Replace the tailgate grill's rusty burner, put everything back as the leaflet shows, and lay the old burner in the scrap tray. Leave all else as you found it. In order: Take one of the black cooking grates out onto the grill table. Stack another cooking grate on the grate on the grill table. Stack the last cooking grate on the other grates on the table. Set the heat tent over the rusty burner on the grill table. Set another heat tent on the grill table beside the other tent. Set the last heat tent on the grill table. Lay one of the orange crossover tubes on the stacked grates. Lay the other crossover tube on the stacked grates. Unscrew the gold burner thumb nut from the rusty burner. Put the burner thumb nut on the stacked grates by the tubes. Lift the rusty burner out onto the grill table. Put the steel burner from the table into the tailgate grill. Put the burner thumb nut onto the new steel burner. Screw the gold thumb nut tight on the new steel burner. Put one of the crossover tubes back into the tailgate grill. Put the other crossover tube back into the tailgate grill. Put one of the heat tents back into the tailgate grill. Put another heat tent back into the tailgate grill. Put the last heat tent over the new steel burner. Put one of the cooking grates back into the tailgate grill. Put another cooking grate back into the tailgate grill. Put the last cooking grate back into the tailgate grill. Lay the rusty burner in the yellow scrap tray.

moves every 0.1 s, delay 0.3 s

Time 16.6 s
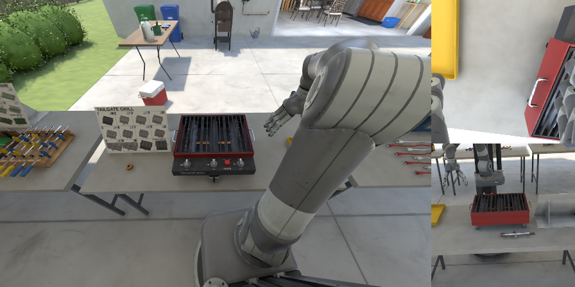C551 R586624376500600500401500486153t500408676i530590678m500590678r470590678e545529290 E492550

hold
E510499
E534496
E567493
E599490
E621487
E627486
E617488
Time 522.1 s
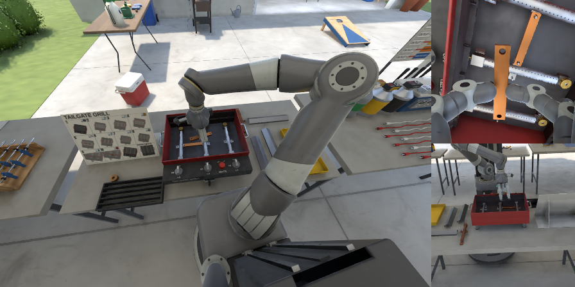C556 R486643362499600500471500596010t500480658i530607671m500513660r470595676e574550320 E485555

R513529511500506499500
R513528510501505500500e506511509
R509523506501502500500
R503519502
R499517500
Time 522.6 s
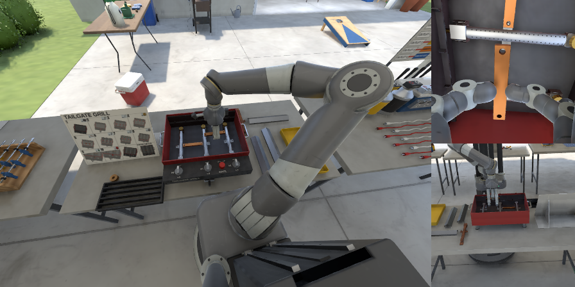C556 R500654371500600499487501599010t500480658i530607671m500513660r470595676e579555321 E485555

R500516500
R501516500
R501514500m500490495r500499501e502508506
R500508500
hold
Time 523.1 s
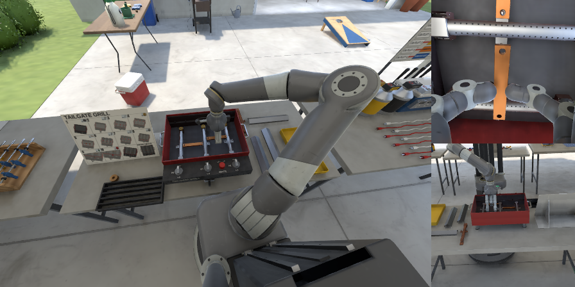C556 R501664372500600499488500599010t500480658i530607671m500513660r470595676e579558325 E485555

hold
R501501499
R501502499
R500503499
R500503499
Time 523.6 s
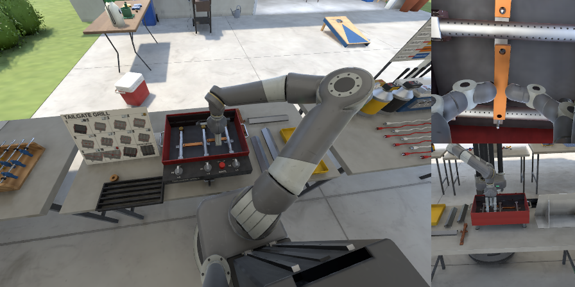C556 R501667372500600500488500599010t500480658i530607671m500513661r470595677e579559326 E485555

hold
R500500499
hold
hold
R500500500500499500500
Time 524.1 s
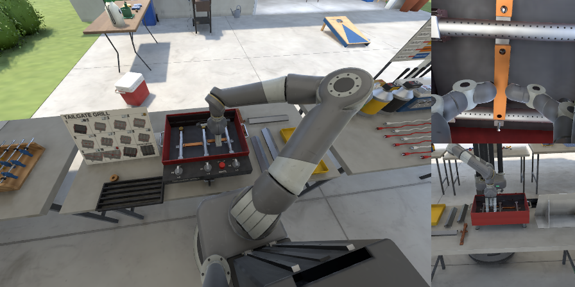C556 R501669371500600500488500599010t500480658i530607671m500513661r470595677e579560326 E485555

R500501500
R500503500500499500500
R500503500
R499503500
R499504500
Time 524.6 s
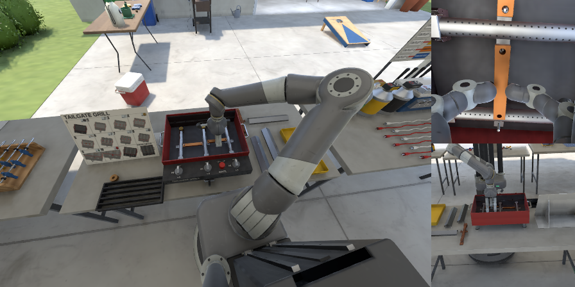C556 R501669371500600500487500599010t500480658i530607671m500513661r470595677e579560327 E485555

R500504500
R501504500
R501504500
R500503500
R500502500
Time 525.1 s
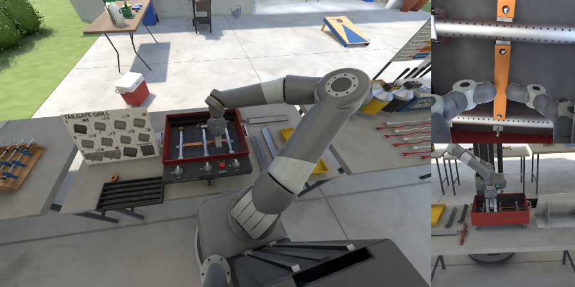C556 R501671371500600500486500599010t500480658i530607671m500513661r470595677e579561328 E485555

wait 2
Rt500504498m500495498
Rt500500501m500499500
Rt500498500m500501500
Rt500497500m500503500
Rt500495500m500505500
Rt500492500i500505497m500511500r500509496
Ri500511492m500511500r500517491
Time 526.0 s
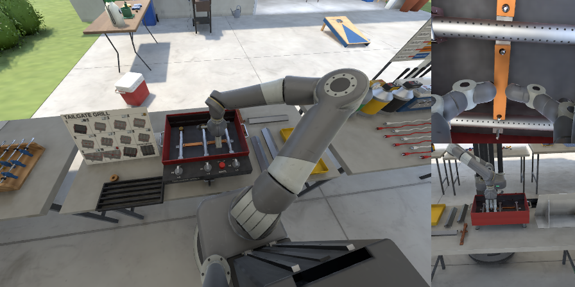C556 R501672371500600500486500599012t500478659i530607671m500513660r470595677e579561328 E485555

Rt500497499r500518489
Ri500507495r500514491
Ri500505495r500512491
Ri500506495r500511491
Ri500507494r500508493
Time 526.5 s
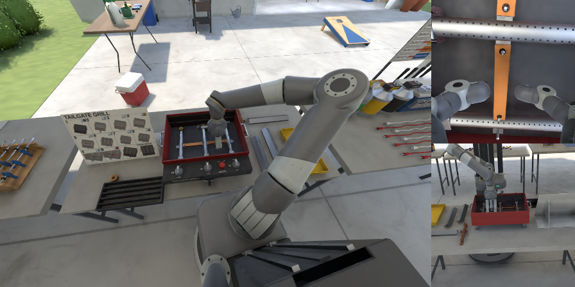C556 R501672371500600500486500599030t500472658i530617664m500525661r470613667e579561328 E485555

R500497500i500506495
R500493499
R500490499
R500489500r500501499
R501483502t500495500m500505499e502495494
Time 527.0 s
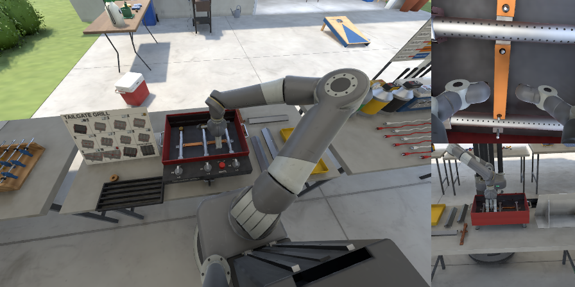C556 R501671371500600500486500599031t500472658i530624658m500526661r470624658e579560327 E485555

R503474503
R505468503t500492501m500507500
R505467503t500493502m500507502e501489485
R505467505m500506503
R506466506t500493508m500508509
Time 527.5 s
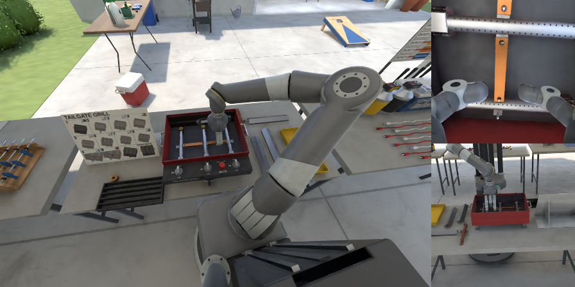C556 R503659372499600500486500599040t500468658i530624657m500531660r470625657e580556321 E485555

R504473504t500494508
R502488502
hold
hold
Rt500500499
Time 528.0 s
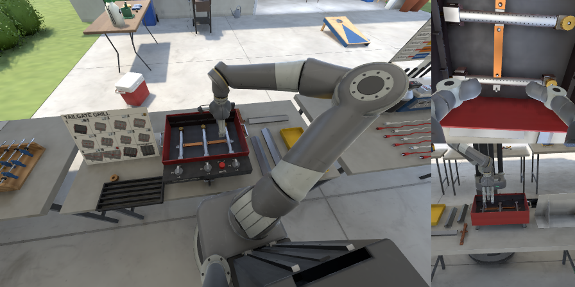C556 R505645374499600500486500599059t500458666i530625657m500541669r470625657e580551315 E485555

Rt500498500i500499501m500502501r500498501
Rt500486507i500491507m500513507r500491508
Rt500468511i500482513m500525510r500479515
Rt500460509i500472517m500537508r500471518
Rt500466503i500474514m500533503r500474514
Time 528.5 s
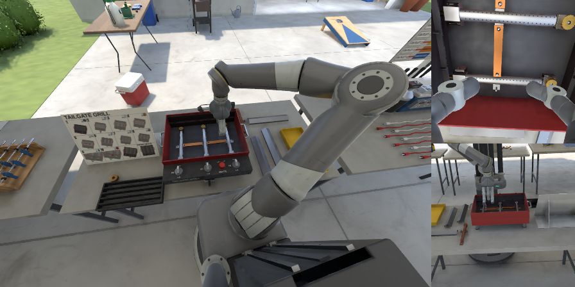C556 R505645374500600500486500599067t500454669i530623659m500544671r470622659e579551315 E485555

Rr500484508
Rt500491498m500513498
Rt500493498m500506499
hold
R508499506t500498499i500498501m500499500e505504500
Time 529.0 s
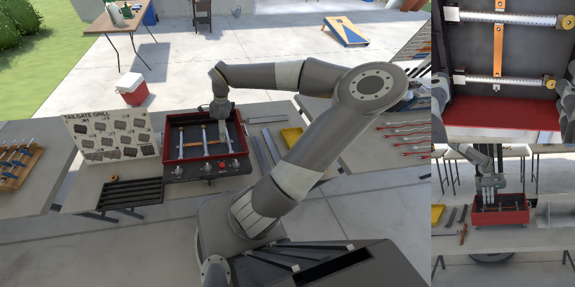C556 R505645374500600500486500599152t500412677i530591677m500587679r470591678e579551315 E485555

R523498516t500506502i500496502m500496501r500497501
R535498523t500503500i500496500m500497500r500497500
R538499525t500504500i500496500m500496500r500495500
R536500525t500509499i500490499m500490499r500490499e510507499
R536501524t500510499i500490499m500489499r500490499
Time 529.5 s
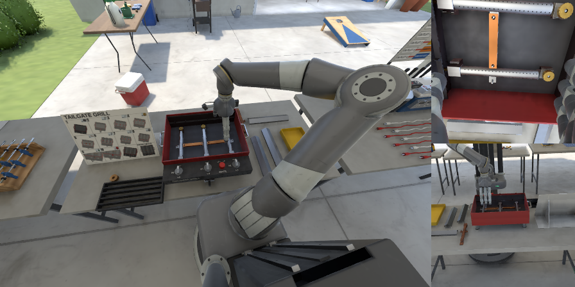C556 R514644380499600500486500599152t500412677i530588679m500587679r470588679e582552314 E485555

R536501524500501499500t500509499i500489499m500489499r500490499
R535500525t500507500i500496500m500496500r500496500e505507502
R534500525t500506500i500495500m500495500r500490500
R535500525t500506500i500494500m500494500r500495500
R535499525t500507499i500488500m500488500r500488500e504507506
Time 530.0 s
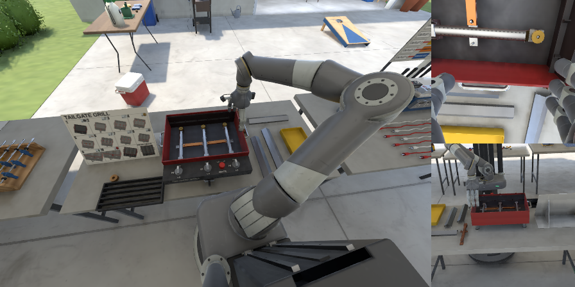C556 R534644394499600499487501599128t500423676i530574678m500574678r470575678e587556314 E485555

R535500525t500507499i500489500m500495500r500495500
R535500526t500507499i500487500m500489500r500488500
R535499526t500507500i500495500m500495500r500495500e502510509
R535502524t500507500i500495500m500489500r500490500
R534509522t500508500i500495500m500495500r500495500
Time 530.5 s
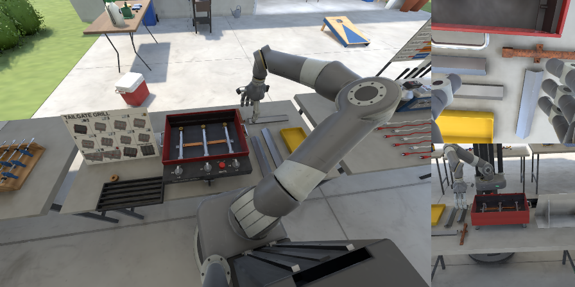C556 R554644408499600499487501599108t500432676i530561678m500564678r470563678e588561318 E485555

R532513521t500509500m500495500r500495500
R530515521t500509500i500495500m500495500r500495500e504519513
R530515521t500509500i500495500m500495500r500495500
R531515521i500495500m500495500r500495500
R530514521i500495500m500495500r500495500
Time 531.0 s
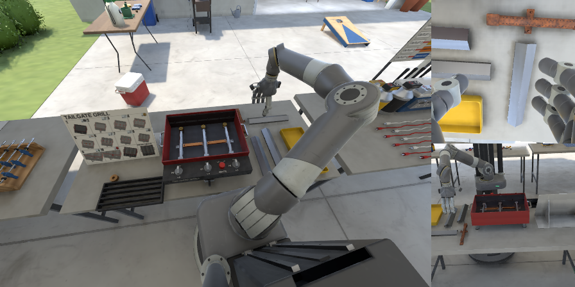C556 R573649421500600499487501599088t500443676i530554678m500554678r470554678e590569325 E485555

R529514521t500501500i500499500m500499500r500499500
R526518518t500506500i500497500m500496500r500497500
R519525512t500503500m500498500e504522509
R514530507t500504500i500497500m500497500r500497500
R513531505t500510499i500494500m500494500r500494500
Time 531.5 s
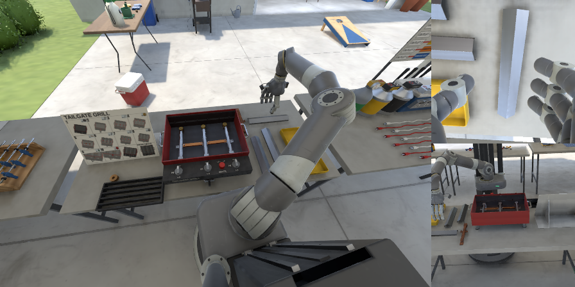C556 R589658432499600499487501599077t500449676i530549678m500549678r470549678e588580334 E485555

R511530506t500501500i500499500m500499500r500499500
R511528506t500499500
R509521504
R504510501
hold
